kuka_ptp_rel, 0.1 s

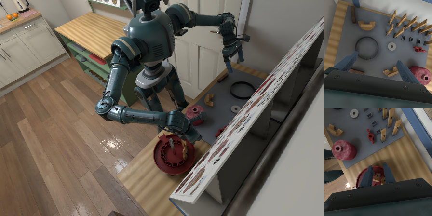R joints 75 57 -71 84 100 -78 -48, 535 -287 1032, 13 40 -91, 95 -32 0, 28. L joints 64 50 -57 123 60 -98 60, 462 200 1064, 42 -1 -91, -3 -100 0, 110. Torso joints 462. Base. Camera 758 -596 1701, -52 38 -76, 73 67 -16

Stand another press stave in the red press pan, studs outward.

R: PTP_REL {A1 0.02, A2 -0.51, A3 -0.28, A4 1.14, A5 -1.85, A6 1.38, A7 5.33}
